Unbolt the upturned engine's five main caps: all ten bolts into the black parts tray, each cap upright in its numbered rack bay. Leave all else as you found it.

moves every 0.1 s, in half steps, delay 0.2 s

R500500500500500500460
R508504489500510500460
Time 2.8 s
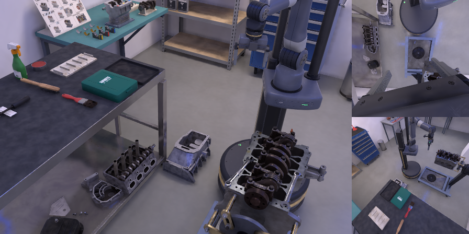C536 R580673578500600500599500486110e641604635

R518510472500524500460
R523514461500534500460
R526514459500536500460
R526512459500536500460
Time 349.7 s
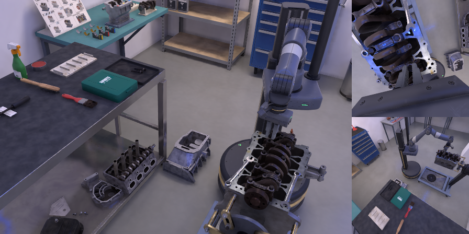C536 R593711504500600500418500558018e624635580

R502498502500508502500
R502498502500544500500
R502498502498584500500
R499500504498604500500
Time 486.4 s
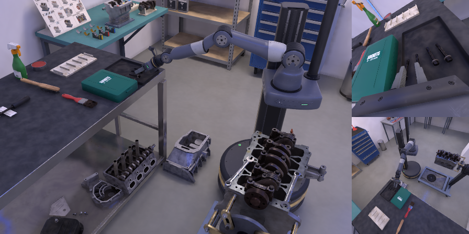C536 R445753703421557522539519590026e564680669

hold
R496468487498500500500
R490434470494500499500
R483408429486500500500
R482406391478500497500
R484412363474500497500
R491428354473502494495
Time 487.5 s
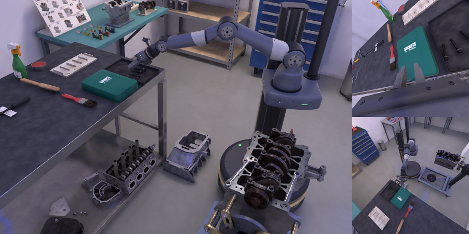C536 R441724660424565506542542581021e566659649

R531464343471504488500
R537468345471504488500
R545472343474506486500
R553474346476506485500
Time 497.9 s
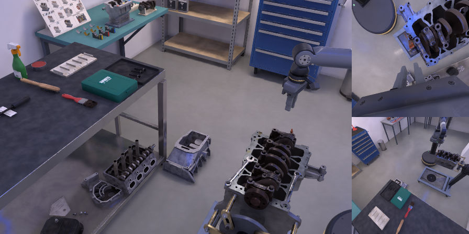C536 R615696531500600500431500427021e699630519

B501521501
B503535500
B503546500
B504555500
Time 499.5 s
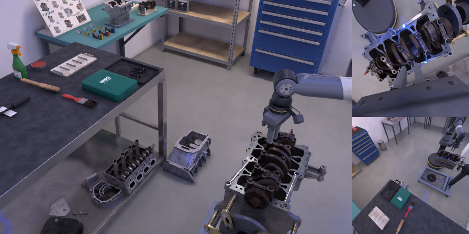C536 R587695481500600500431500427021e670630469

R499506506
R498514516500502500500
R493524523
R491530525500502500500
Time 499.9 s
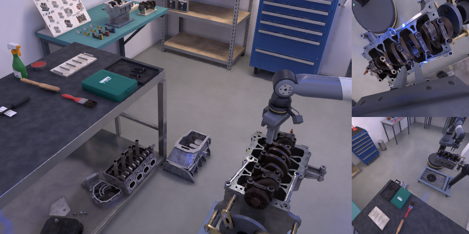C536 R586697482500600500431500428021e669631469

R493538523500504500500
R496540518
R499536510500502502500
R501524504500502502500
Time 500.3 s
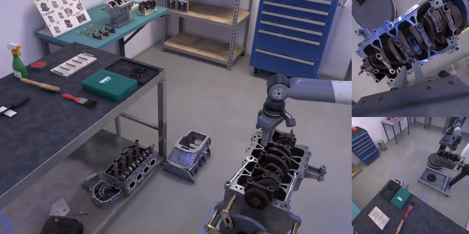C536 R584707487501600500429500429021e666635472

R504510503
hold
hold
R502498500
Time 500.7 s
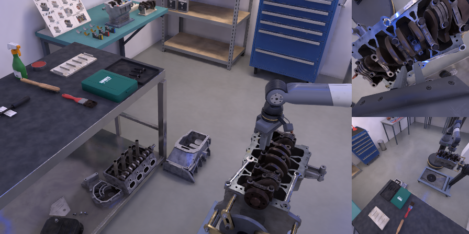C536 R584709487500600500429500430021e666635472

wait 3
R504498501
R506498501
R506498501
hold
R504498501
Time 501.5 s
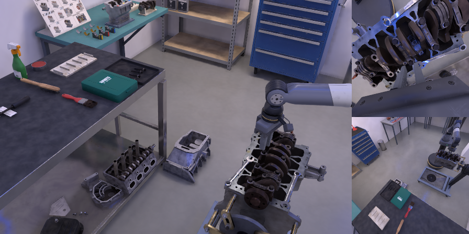C536 R584709487500600500429500430021e666635472

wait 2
R500504498
R499512496
R501514496
R502512498
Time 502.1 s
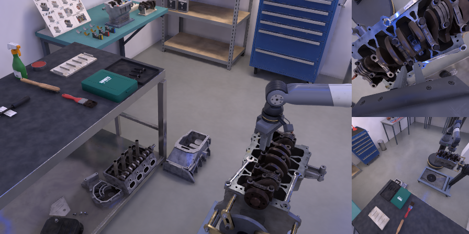C536 R584710487500600500429500430021e666635472

R504510499
R502510500
R502510500
R502510502
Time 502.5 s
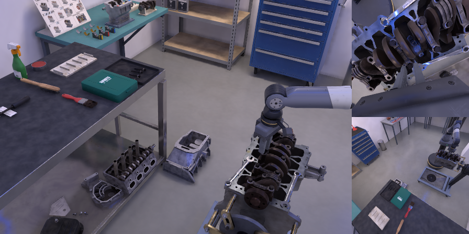C536 R584714486500600500429500430021e665636472

hold
hold
hold
hold
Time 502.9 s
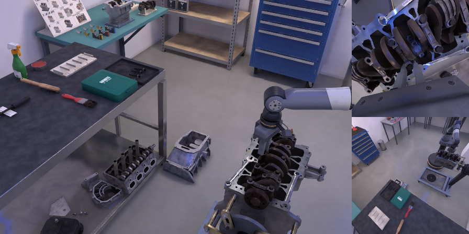C536 R584715487500600500429500430021e665636472

R504498501500500500479
hold
hold
hold
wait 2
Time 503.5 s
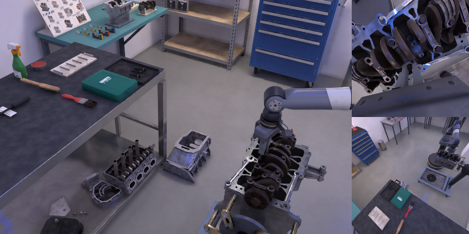C536 R584715486500600500429500430013e665636472

R504498501500488500500
R504498501500476500500
R502500500500468500500
R502500500500466500500
R502500500500464500500
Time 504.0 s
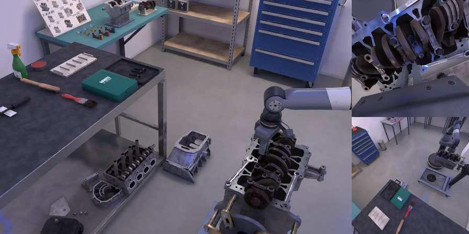C536 R583715486500600500441500419013e665636472

R502498500500462500500
R502498500500462500500
R502498498500464500500
R504498499500466500500
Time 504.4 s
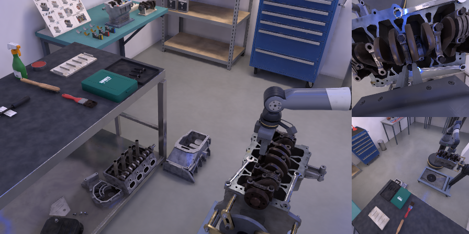C536 R583715486500600500463500407013e665637472

R504498499500468500500
R504498501500480500500
hold
hold
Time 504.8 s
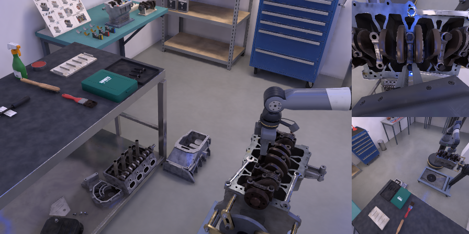C536 R583715486500600500484500401013e665637472

R504498501500502500515
R504498501500502500505
R504498501500500500500
R502498500
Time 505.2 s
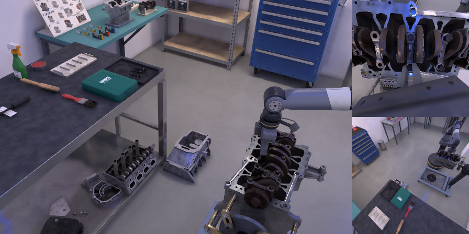C536 R584715486500600500483500401019e665636472

R502496500
R502482500
R504468501500504500490
R506476501500516500500
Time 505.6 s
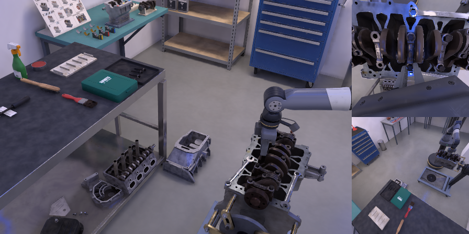C536 R583713486500600500484500401018e665636472

R506492501500534500500
R506498501500564500500
R504496499500592500500
R504496499500606500500
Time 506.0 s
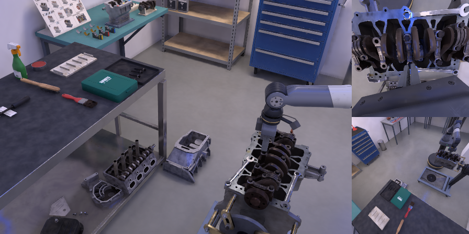C536 R584711486500600500450500414006e666635471

R504498501500606500500
R504498501500606502500
R504498501500608502500
R502498500500608500500
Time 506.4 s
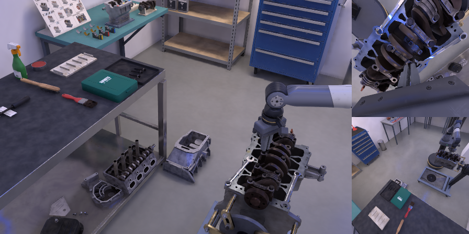C536 R584710486500600500406500466006e666635471

R502498500500608500500
R502498500500606500500
R504498501500606500500
R502498500500608500500
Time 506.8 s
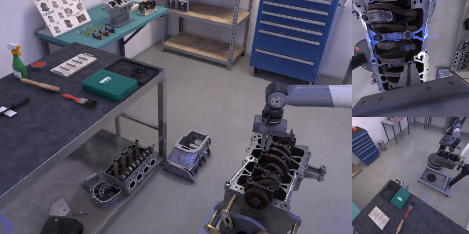C536 R584710486500600500410500544006e666635471

R502498500500608500500
R504498501500608500500
R504500501500598500500
R502506500502564500500
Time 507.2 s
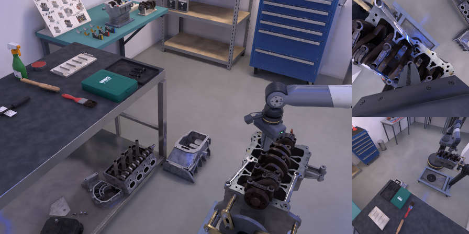C536 R584710486500600500469500595006e666635472

R502514500
R502518500500504500500
R502518500
R502516500
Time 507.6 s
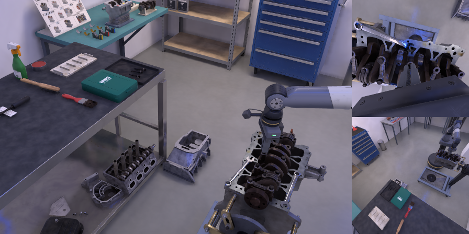C536 R584713486500600500498500600006e665636471

hold
hold
R502516500500484500500
R502516500500466500500
R502516500500446500500
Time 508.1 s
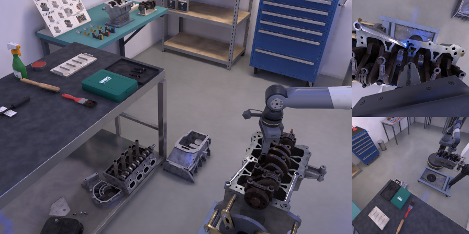C536 R584713486500600500497500600006e666635471

R502516500500430498500
R502516500500424498500
R502516502500430498500
R502516500498456500500
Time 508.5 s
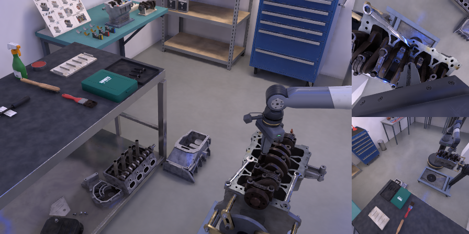C536 R584713486500600500456499590006e666635471

R502516500498482500500
hold
hold
R502516500500484498500
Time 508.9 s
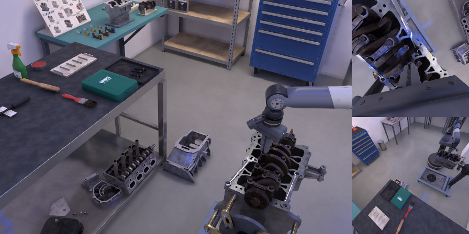C536 R584713486500600500434500575006e666635472

R502516500500464498500
R502516500500434500500
R502516500500408500500
R502516500500398500500
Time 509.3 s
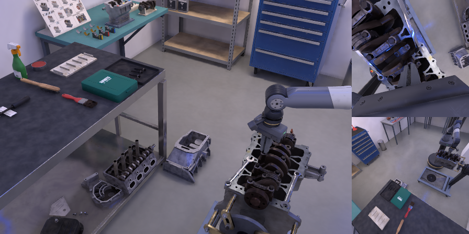C536 R584713486500600500417500555006e666635471

R502516500500396498500
R502516500500394498500
R502516500500394498500
R502516498498392500500
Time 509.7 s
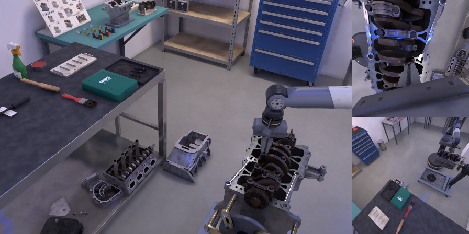C536 R584713486500600500400500493006e666635471

R502516498498394498500
R502516498500394498500
R502516498500394498500
R502516498500394498500
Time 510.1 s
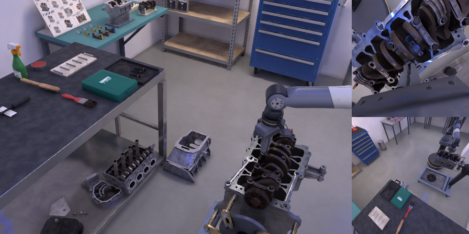C536 R584713486500600500434500425006e666635471

R502516498498394498500
R502516498498394498500
R504516499500396500500
R504516499500394500500
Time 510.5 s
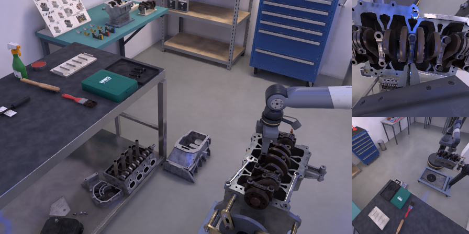C536 R584713486500600500515500401006e665636472

R504516499500394498500
R504516499500394498500
R504516499500394498500
R504516501500396498500
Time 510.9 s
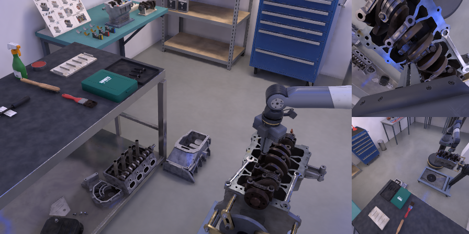C536 R584712486499600500574501433005e666635471

R504516501500394498500
R504516501500394498500
R504516501500396498500
R504516501500394498500
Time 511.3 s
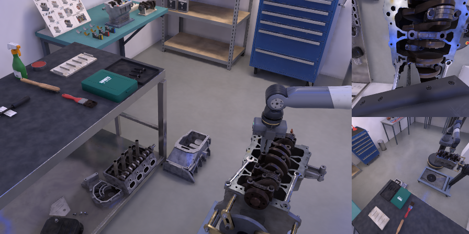C536 R584712486499600500600501504005e666635471

R504516501500392498500
R504516501500394498500
R504516501500402498500
R504516501498436498500
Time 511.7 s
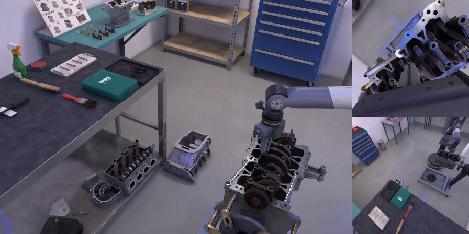C536 R584712486500600500569500573005e666635471

hold
R502516500500496500500
hold
hold
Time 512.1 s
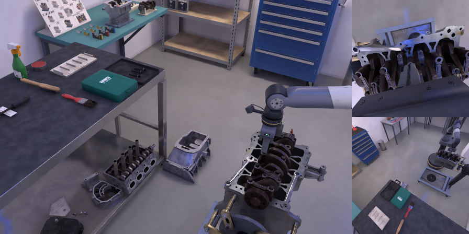C536 R584712486500600500538500593005e666635471

R502504500
R502494500500502498500
R502492500500514500500
R504492501500532500500
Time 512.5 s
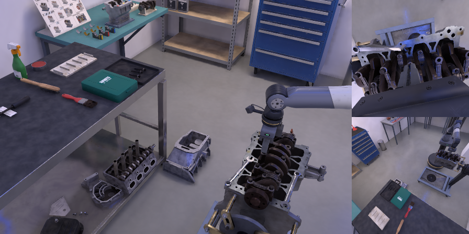C536 R584712486500600500538500592006e666635471

R504496501500566500500
R502498500500594500500
R502498500500606500500
R504498501500608500500
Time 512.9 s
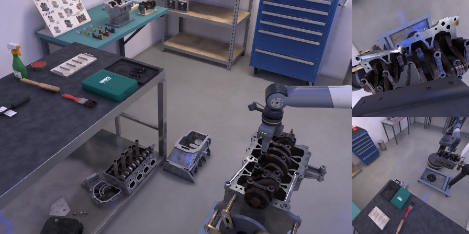C536 R584711486500600500568500573006e666635471

R504498503500608502500
R502498502500610502500
R502498500500610500500
R502498500500608500500
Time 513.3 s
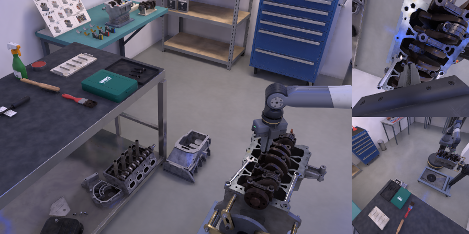C536 R584711486500600500600500500006e666635472

R502498500500608500500
R504498501500608500500
R504500499500608500500
R502498498500610500500
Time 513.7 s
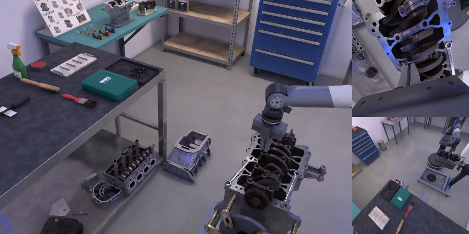C536 R584711486500600500561500421006e666635471

R502498500500610500500
R502498502500610500500
R504498503500610500500
R504498501500612500500
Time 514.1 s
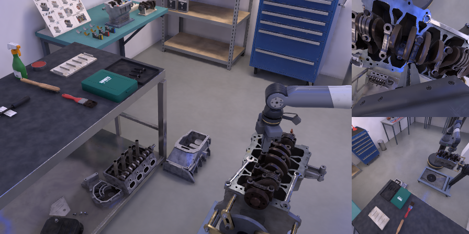C536 R584711486500600500494500400006e666635471

R504500501500610502500
R502500500500610502500
R504498501500610500500
R504498501500610500500
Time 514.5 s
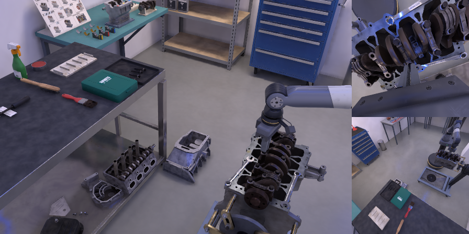C536 R584712486500600500423500437006e666635471

R502498500500610500500
R502496500500610500500
R502498500500610500500
R504498501500610502500
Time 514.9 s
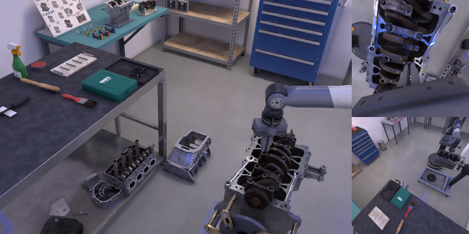C536 R584711486500600500401500513006e666635471

R504498501500610502500
R502496500500610500500
R502498500500610500500
R502500500500602500500
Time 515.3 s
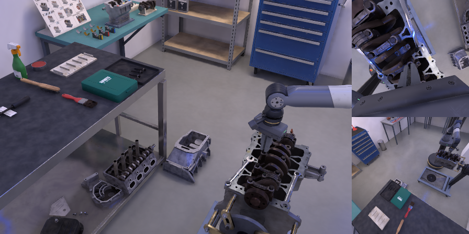C536 R584711486500600500442500581006e666635472

R502502500500564500500
R502508500500522500500
R504514501
R504514501500500500500
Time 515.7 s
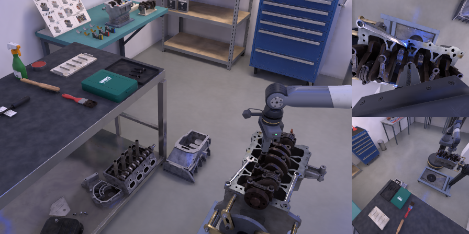C536 R584712486500600500497500600006e666636472

R504516501
hold
hold
R504516501500484498500
